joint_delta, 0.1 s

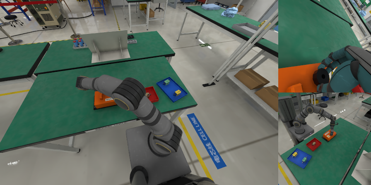R joints -46 36 0 81 -38 74 114, 462 265 74, 0 0 -100, 61 -80 0, 22, tips 2 23 103, 20 55 105, 3 59 105. Torso joints 460. Base. Head -14 54. Camera 11 143 622, 56 -14 -81, -24 -97 0

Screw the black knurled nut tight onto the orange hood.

R495541489433536576555484t517531487i497482493m500488495 B500500500 E500500
